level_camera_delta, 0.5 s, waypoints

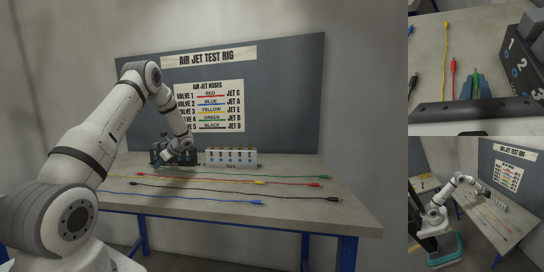R -256 339 943, -71 65 26, 34 0 94, 13. Base. Camera 370, -1 21 98, 100 6 0

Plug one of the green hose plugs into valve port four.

R525475500502560504487 B499500500
